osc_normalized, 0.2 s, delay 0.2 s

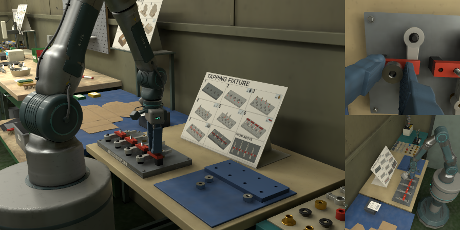R 408 67 66, -2 0 -100, 35 94 0, 26. Base. Camera -344 -984 560, 60 75 -28, 78 -63 -3

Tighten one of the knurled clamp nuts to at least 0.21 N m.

[0.015, -0.033, -0.001, -0.012, 0.002, -0.715, 1.00, 0.000, 0.000, 0.000]
